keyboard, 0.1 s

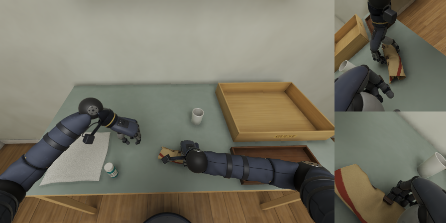R 81 653 291, 0 100 0, -1 0 100, 62, tips 15 8 124, 21 85 126, 4 85 125, -12 86 121, -27 88 109. L -149 546 304, 0 100 0, -100 0 2, 11, tips 15 -28 124, 15 -65 125, 6 -43 74, -10 -40 66, -22 -39 60. Base. Head 0 49. Camera 673, 0 75 66, 100 0 0

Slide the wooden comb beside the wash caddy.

R> r2 thumb 0 -1 0 ring 0 1 0 little 0 1 0
